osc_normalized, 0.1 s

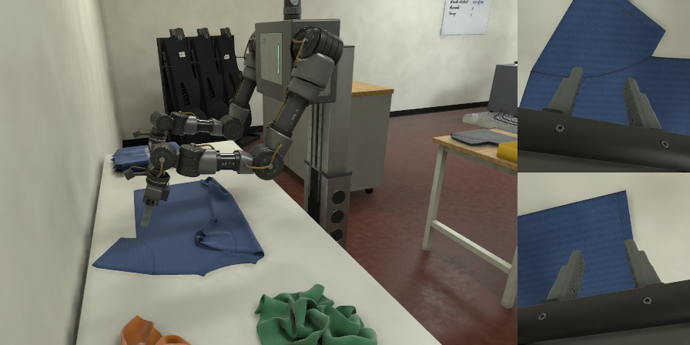R 595 -230 912, 31 0 -95, 1 -100 0, 50. L 641 228 914, 37 0 -93, -16 -99 -7, 50. Base. Camera 627 1281 1446, -30 -88 -36, -94 33 -2

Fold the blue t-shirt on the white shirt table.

[0.000, 0.003, -0.053, 0.000, 0.000, 0.000, 0.10, 0.000, -0.001, -0.058, 0.000, 0.000, 0.000, 0.10, 0.000, 0.000, 0.000]
